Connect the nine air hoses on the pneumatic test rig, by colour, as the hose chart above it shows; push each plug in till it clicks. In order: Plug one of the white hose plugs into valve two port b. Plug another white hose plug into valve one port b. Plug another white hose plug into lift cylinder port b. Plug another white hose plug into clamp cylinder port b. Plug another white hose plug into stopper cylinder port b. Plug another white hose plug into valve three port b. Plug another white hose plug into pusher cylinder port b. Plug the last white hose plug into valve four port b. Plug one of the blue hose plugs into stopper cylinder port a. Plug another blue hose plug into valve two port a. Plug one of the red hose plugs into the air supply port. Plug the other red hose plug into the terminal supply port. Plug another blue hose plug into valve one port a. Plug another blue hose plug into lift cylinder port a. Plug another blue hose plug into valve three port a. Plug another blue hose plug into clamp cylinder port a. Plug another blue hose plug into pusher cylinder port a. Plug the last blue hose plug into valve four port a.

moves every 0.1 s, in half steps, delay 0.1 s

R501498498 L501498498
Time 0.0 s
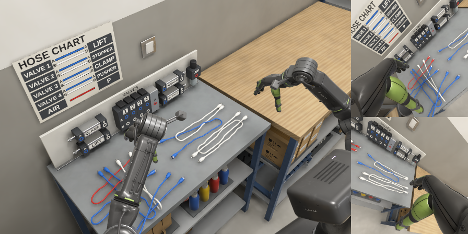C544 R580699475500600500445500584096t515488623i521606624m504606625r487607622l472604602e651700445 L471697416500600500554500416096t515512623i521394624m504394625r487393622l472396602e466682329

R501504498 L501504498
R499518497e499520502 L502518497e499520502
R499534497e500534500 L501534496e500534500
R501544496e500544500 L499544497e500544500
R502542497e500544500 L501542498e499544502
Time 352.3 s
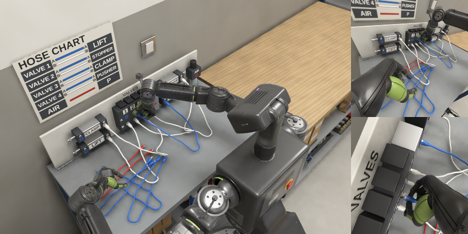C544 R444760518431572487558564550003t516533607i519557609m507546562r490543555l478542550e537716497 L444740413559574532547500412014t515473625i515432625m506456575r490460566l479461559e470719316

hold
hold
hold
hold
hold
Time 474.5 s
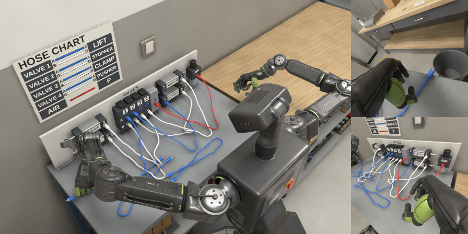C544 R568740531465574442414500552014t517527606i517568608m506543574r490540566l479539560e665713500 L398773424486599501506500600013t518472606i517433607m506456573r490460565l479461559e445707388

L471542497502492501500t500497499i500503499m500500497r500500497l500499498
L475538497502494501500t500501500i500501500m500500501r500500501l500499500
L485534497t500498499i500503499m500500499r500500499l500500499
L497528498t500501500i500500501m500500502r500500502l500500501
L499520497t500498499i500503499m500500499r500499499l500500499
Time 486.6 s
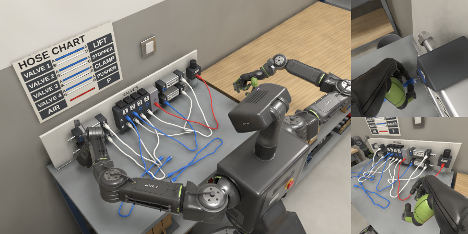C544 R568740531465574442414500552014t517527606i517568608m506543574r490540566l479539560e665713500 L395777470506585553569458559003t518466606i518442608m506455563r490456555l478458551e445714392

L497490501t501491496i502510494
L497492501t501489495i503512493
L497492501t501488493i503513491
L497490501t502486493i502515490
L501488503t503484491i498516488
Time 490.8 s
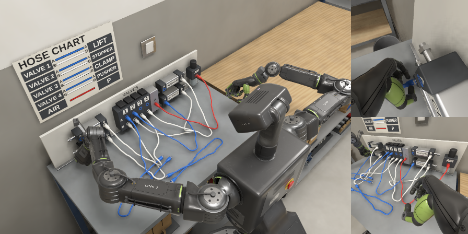C544 R553744521463577448419501559014t517527606i517568608m506543574r490540566l479539560e660714506 L392773471498581559569458559014t517474606i518434608m506456565r490458557l478459552e444713389

R407522441508514496500 L520452468500504500500i499500500m500500506r500501503l501501503
R409522442508514496500 L524432461501512503500t500498500m500500505r500503504l500500502e497466440
R408524444506514495500 L532418457501522506500m500501504r500502504l500500502e500462430
R407526448505514496500 L539416449500534510500r500501505e503470417
R406528446505516496500 L547422442501548513500r500500502e510484397
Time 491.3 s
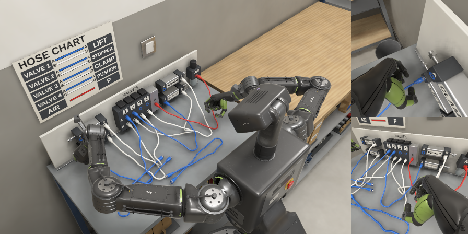C544 R527752505462582457426501568014t517527606i517568608m506543574r490540566l479539560e636725523 L399757462503580560577460550015t517474606i517432608m506456573r490460563l478460557e444705371

R411528442508516496500 L558434433503560517500r500500502l500500502e517500383
R416528435508514496500 L566448424506570519500e528516371
R430528425506514495500 L571470418509574518500e539534369
R445528414505514493500 L572488416512576518500e549542379
R458528406505512496500 L573500419515578517500e558544387
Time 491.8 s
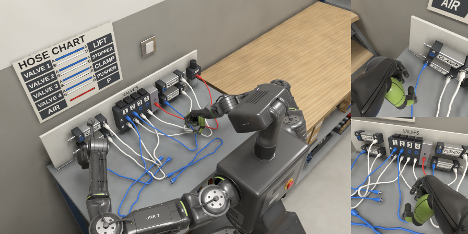C544 R505760488461586467436501577014t517527606i517568608m506543574r490540566l479539560e597736528 L416744442524580556597475495014t517473606i517432608m506457574r490460566l478460559e453710338

R465530399505512496500 L573502422516578516500
R468530398505512493500 L573494422518578512500
R466534401505512493500e368528438 L570486422520576509500
R466534419503510495500e395522438 L563480429520570506500
R468534434502508497500e420524440 L558480440518562505500
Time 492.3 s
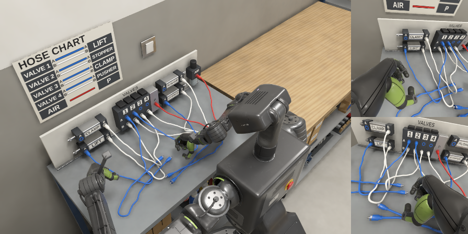C544 R494769461462589475445500583014t517527606i517568608m506543574r490540566l479539560e563744515 L436743420549576542571493430014t517473606i517432608m506457574r490460566l478460559e469720318

R478528461502506497500e451516459 L542486461513544502500
R486518481501504498500 L525490478507526500500
L511494491503512499500
R500500500
hold
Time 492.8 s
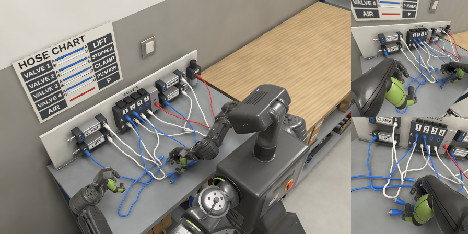C544 R490775453462590477449500586014t517527606i517568608m506543574r490540566l479539560e556747509 L444740412558574533548501413014t517473606i517432608m506457574r490460566l478460559e471721316

R503498499
hold
hold
L504498501
R504498501 L505498503
hold
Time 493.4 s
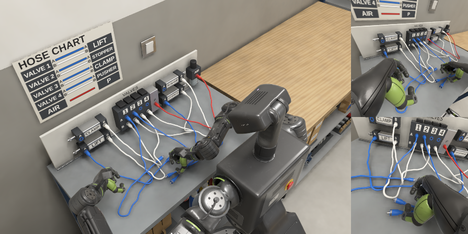C544 R490775453462590477448500586014t517527606i517568608m506543574r490540566l479539560e556747509 L444740413558574533548501413014t517473606i517432608m506457574r490460566l478460559e471721316

L504498501
hold
hold
R498498503503500502500t499488502i498512501
R490500508507500505500t498484510i497520514
R479500512512498508500t499477516i498532517
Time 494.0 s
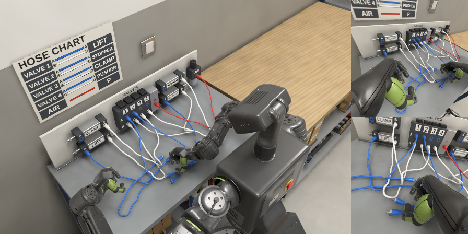C544 R489775454461590479448498586022t517521608i516573609m506543574r490540566l479539560e556747509 L445740413558574533548501413014t517473606i517432608m506457574r490460566l478460559e471721316

R471500517515498510500t498471514i500525513
R469500517518498510500t501477507
R470500516518498510500t501487501i501505499
R478508511512498508500t500495499e492492497
R488516507507498505500e497498498
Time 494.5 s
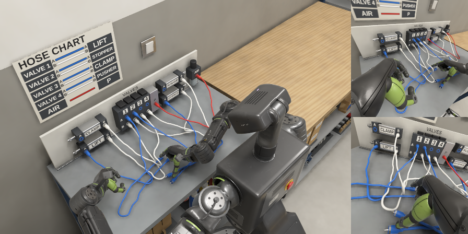C544 R481776458454589491448482583069t516489623i515603625m506543574r490540566l479539560e554744508 L445740413558574533548501413014t517473606i517432608m506457574r490460566l478460559e471721316

R499516502503500502500e498506496
R509512494e497510493
R517506482e494508491
R524500473
R529498464
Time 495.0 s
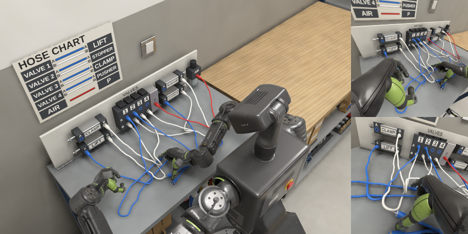C544 R481779456453588492448479583070t515488623i515604624m506543574r490540566l479539560e553746506 L445740413558574533548501413014t517473606i517432608m506457574r490460566l478460559e471721316

R530500460498500499500t500510501i500495501
R519502472494500498500t500516500i500488501
R506504487489500495500t500515498i500488500
R498508499487500491500t499512493
R494510505485500490500t500512486i499492489e507502507
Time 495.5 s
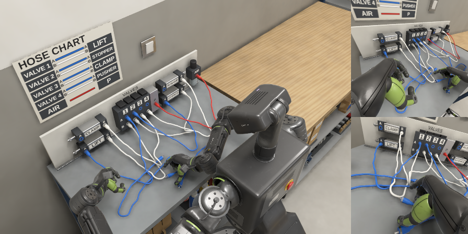C544 R486780449456589487447486584048t516504623i516590626m506543574r490540566l479539560e552750504 L445740412558574533548501413014t517473606i517432608m506457574r490460566l478460559e471721316

R493510507484500491500t500511485i500488482e509500508
R494510505486500493500t501512489i500489484
R496514502489500495500t501512495i501491491
R499520502495500497500t501507498i502490498
R502516501t501505499i501495499
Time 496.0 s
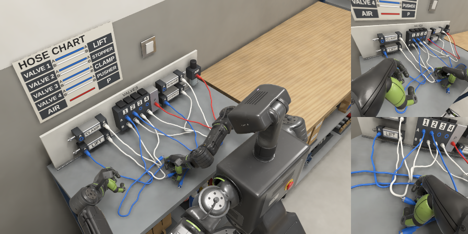C544 R484785450462590477447500585022t516522607i516575608m506543574r490540566l479539560e555752505 L445740413558574533548501413014t517473606i517432608m506457574r490460566l478460559e471721316

R502510501t500500499i500495500
R503506499t500499500i500497500
R503502499t500499500
Rt500498501i500499500
Rt500504499i501495498m500500499r500500498l500500499
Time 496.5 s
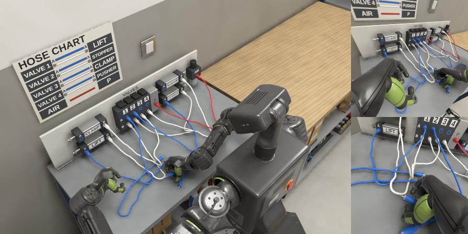C544 R484787450462590477447500585016t517524606i517568607m506543574r490540566l479539560e555752505 L445740413558574533548501413014t517473606i517432608m506457574r490460566l478460559e471721316

Rt500511497i502489495m500500497r500500497l501500497
Rt501517494i503484492
Rt501516495i502486494m500500497r500500497l501501497
Rt501511497i501491498m500500497r500500497l501500497
Rt501507498i501494499m500500497
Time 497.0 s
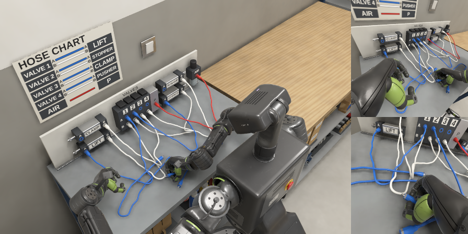C544 R484787450463590477447500585003t518533604i519559604m506543571r490540563l479539556e555753505 L445740413558574533548501413014t517473606i517432608m506457574r490460566l478460559e471721316

Rt501508497i502492497m500500497r500500497l500500498
Rt501509495i502490495m500500497r500500497l500500498
Rt501511495i502488494m500500497l500500498
Rt501511494m500500497r500501497l500501498 L502498501
Rt502515493i503484492m500500497
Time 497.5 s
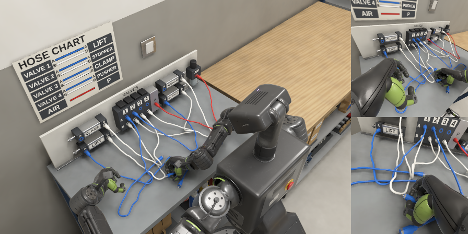C544 R484787450463590477447500585002t518535604i518559606m506543566r490540559l479539553e555752505 L445740413558574533548501413014t517473606i517432608m506457574r490460566l478460559e471721316

Rm500501498
R502500501r499501499l500501499
R505494503
R509486504
R513470506t501513493i503486492m500501499r500502499l500501499
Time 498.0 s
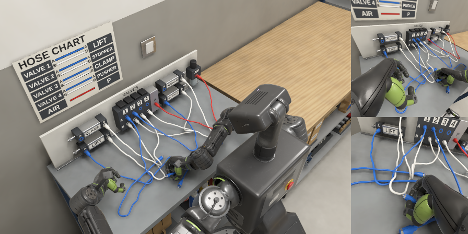C544 R485786450463590477447500585002t518534605i518559607m506544563r490541557l478541551e555752505 L445741413558574533548501413014t517473606i517432608m506457574r490460566l478460559e471721316

R514460507t501509496i502490495
R511464505t500506497i501493496e496480509
R508474503
R503486502
hold
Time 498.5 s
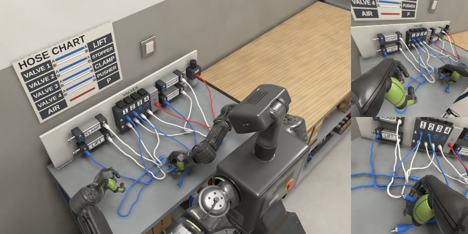C544 R487778452463590477447500585003t517534605i518559607m506545562r490543556l478542550e555748507 L445740413558574533548501412014t517473606i517432608m506457574r490460566l478460559e471721316

hold
R499492504500502500500
R493486510500508500500
R483474525499516502500
R475460541499526502500
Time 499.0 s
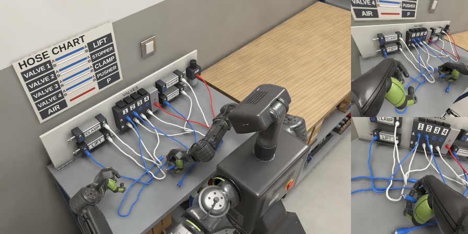C544 R484775454461590479452500588003t517534605i518559607m506545562r490543556l478542550e554747507 L445740413558574533548501413014t517473606i517432608m506457574r490460566l478460559e471721316

R469452549499532502500e473460496
R465448554499538502500e466428503
R468452561499540502500e471414507
R474458567500540500500t501505498i502492496e480410508
R476462573500542500500e485418504
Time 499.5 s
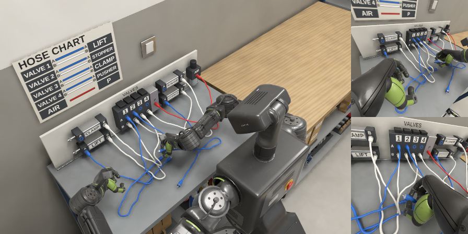C544 R475763471455589493485500599003t517534605i518559607m506545562r490543556l478542550e548729508 L444740413558574533548501413014t517473606i517432608m506457574r490460566l478460559e471721316

R480464576500544500500e485434494
R478464577500544500500e487452491 Le499500502
R480466576500542500500e487458491
R481462574496542502500e487456487
R479452573488542507500t501507497i501491495e491462489 Le499498502
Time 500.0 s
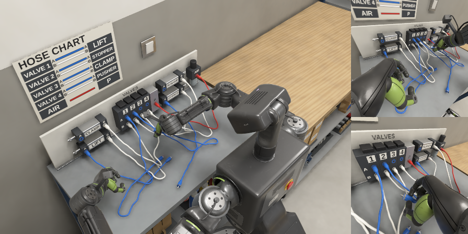C544 R468754492456589510526502596003t518534606i519559607m506545562r490543556l478542550e545715506 L444741413558574533548501412014t517473606i517432608m506457574r490460566l478460559e471722316

R477454569475540512500
R475462568462540520500t501509496i501490494
R475502568454540529500t502510495i502488493
R475532568452538535500t502512494i502487492
R477552562459532532500t502514493i502485491
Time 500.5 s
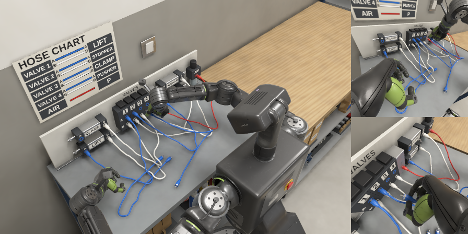C544 R460750511440580498555542572003t518534606i522558607m506545562r490543556l478542550e547718508 L444741413558574533548501413014t517473606i517432608m506457574r490460566l478460559e471721316

R477556552470526526500t502516492i499484490
R477544540481516516500
R478530529492506509500t504516492i501485490
R486516517
R494508508
